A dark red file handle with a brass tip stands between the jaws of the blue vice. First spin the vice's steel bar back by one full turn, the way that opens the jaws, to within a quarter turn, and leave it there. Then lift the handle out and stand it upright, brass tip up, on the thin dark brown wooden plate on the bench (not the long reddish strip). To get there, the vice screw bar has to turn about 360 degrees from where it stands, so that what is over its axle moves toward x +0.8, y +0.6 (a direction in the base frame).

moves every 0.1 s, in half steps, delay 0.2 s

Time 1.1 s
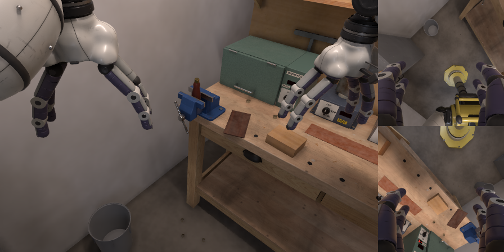C538 R604608408500600500401500484202t529383735i529616735m471616735r471384735e676579333 L445589370500600500599500517202t529617735i529383734m471383734r471617734e427561268

hold
L501510514504502500500e486510504
L502526535512506499500e466520509
L500546559517510498500
L503558574520514497500
L506564581522514496500e450534509
L507566583525514495500e441542512
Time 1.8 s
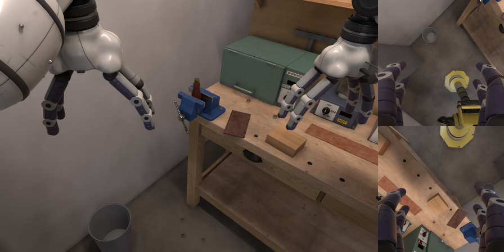C538 R604608408500600500401500484202t529383735i529616735m471616735r471384735e676579333 L445598382501599510600498510202t529617735i529383734m471383734r471617734e420566271

L506566585526512494500
L510566587528514495500
L510566587528514495500
L507564583528514495500e455536503
L506566585528514495500
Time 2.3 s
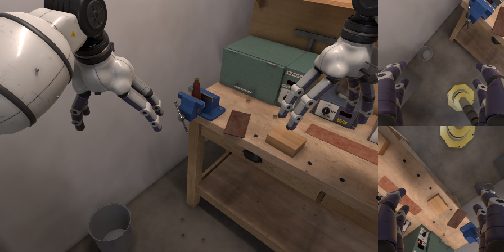C538 R604608408500600500401500484202t529383735i529616735m471616735r471384735e676579332 L448616407506595530600495496202t529617735i529383734m471383734r471617734e410577276

L508568586528514495500
L506568585528514495500
L508568586528514495500e462544511
L508566586530514496500
L507568588530514496500
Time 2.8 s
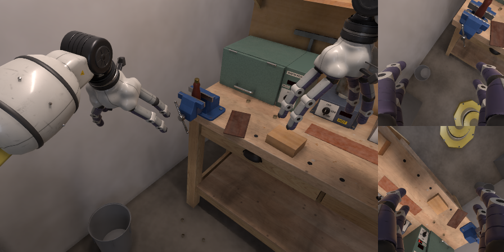C538 R604608408500600500401500484202t529383735i529616735m471616735r471384735e676579333 L450634432513586549598495481202t529617735i529383734m471383734r471617734e402588282

L503568586528512495500
L504566582528512495500
L503554570527512496500e471552516
L503542554524512497500
L503524533517508498500
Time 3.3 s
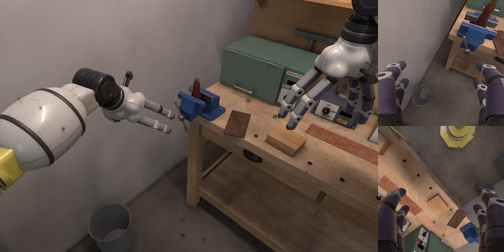C538 R604608408500600500401500484202t529383735i529616735m471616735r471384735e676579332 L453651455522574564595499468202t529617735i529383734m471383734r471617734e396602290

L500512513
hold
hold
hold
L500502500501500498500
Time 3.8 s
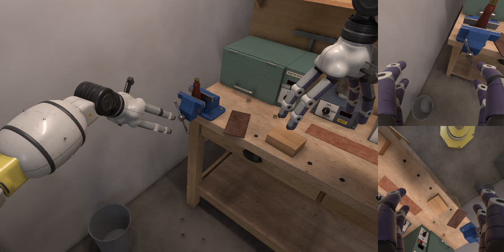C538 R604608408500600500401500484202t529383735i529616735m471616735r471384735e676579333 L453653459525569568594500465202t529617735i529383734m471383734r471617734e394606291

L504500505
L515502522
L530504541
L540504556
L543500560e560502553
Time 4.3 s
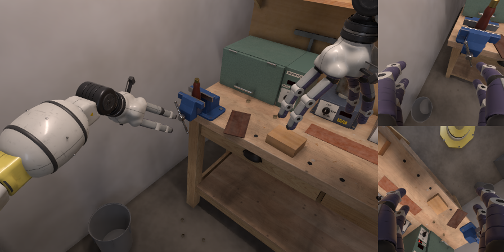C538 R604608408500600500401500484202t529383735i529616735m471616735r471384735e676579333 L456654464526568568594499465202t529617735i529383734m471383734r471617734e397608295

L538500552
L526500544
L500500538
L476498537
L456508540
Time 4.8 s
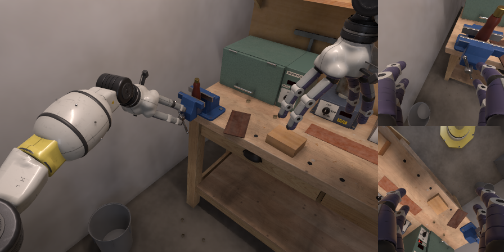C538 R604608408500600500401500484202t529383735i529616735m471616735r471384735e675579333 L464654477526569567594499465202t529617735i529383735m471383735r471617734e410610308

L449522543
L454548539
L458570532t500492503
L473586520t499490504e485528503
L494592503t499488504
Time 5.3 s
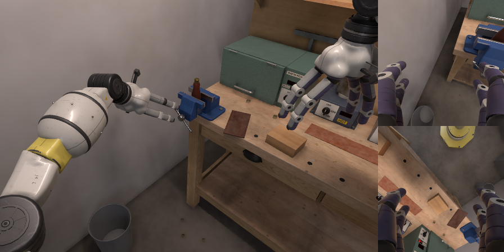C538 R604608408500600501401500484202t529383735i529616735m471616735r471384735e676579332 L453662486528568567593498463202t530624732i529383735m471383735r471617734e412621314

L515588485t499487505
L535578469t498491503
L550556454t498498501
L561530446t498502499
L564504446t498506498e495452475
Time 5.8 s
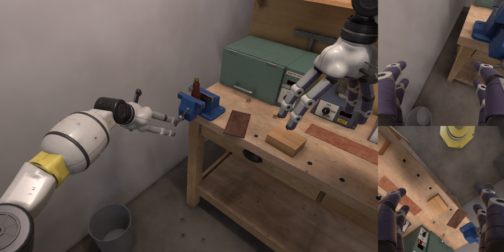C538 R604608408500600500401500484202t529383735i529616735m471616735r471384735e676579333 L458682482526567569594498466198t530607738i529383735m471383735r471617735e404623310

R495502504502500501500t500507500i500493500m500493500r500507500 L563480447t498509497
R479502518508498502500t500512500i500488500m500488500r500512500e486486488 L555452453t499513496
R457504534516496504500t500511500i500489500m500489500r500511500 L543432462t501515495
R437504545522496505500t500508499i500490499m500490499r500511499e475490496 L525416479t502517495e511466488
R425510555526494507500t500506500i500489500m500489500r500511500 L511406497t503515495
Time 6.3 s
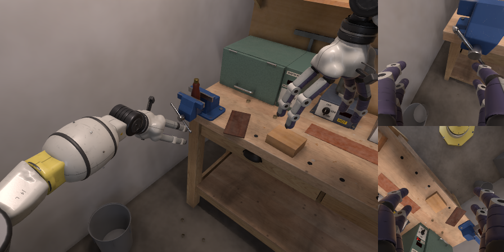C538 R599608412498600505402499482185t529395735i529605735m471605735r471395735e673577331 L470676469524568570594501466201t527610737i529383735m471383735r471617735e404610303

R419510556526494507500t500505500i500489500m500489500r500511500 L491412513t503513496
R417510557527494508500t500506500i500488500m500488500r500512500 L477426526t504509496
R417510562528494511500t500507500i500489500m500489500r500511500 L465448536
R418510563530494512500t500508500i500489500m500489500r500511500 L460466535t503499500
R419512565530494512500t500509500i500488500m500488500r500512500 L462482532t503495502
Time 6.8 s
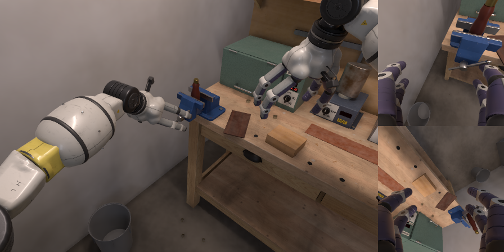C538 R577610429492596526403498476157t529405735i529588735m471588735r471413735e663577334 L467656473526569568593501463202t529627731i529383735m471383735r471617735e408608305

R418512563528494511500t500509500i500488500m500488500r500512500 L470492527502496496500t502492503
R418508563528494511500t500509500i500488500m500488500r500512500 L478498520t501490504e506504506
R417508562530492512500t500509500i500488500m500488500r500512500 L484500512t501490504
R415510561530492512500t500510500i500488500m500488500r500512500 L490500501t500491504
R417510562530494512500t500510500i500488500m500488500r500512500 L491500491t500492503
